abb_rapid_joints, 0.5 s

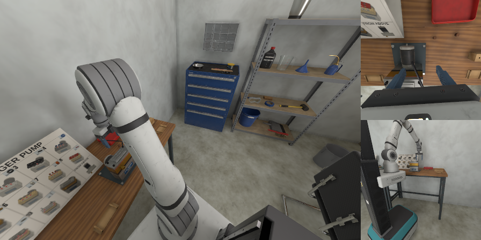R joints 2 20 106 -1 55 -26, 550 -21 975, -2 -1 -100, 41 -91 0, 80. Torso joints 455. Base. Head -51 40. Camera -23 85 1496, 48 -59 -64, -77 -63 0
MoveAbsJ [2.2,20.4,105.8,-0.8,55.0,-26.1], vmax, fine, tool0;
g_MoveTo 79.5;
Set_torso [454.8];
Set_base [0.0,0.0,0.0];
Set_head [-50.8,40.1];

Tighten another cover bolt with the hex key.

MoveAbsJ [1.8,18.5,110.5,-5.6,58.3,-30.2], vmax, fine, tool0;
Set_base [-0.2,0.1,0.0];
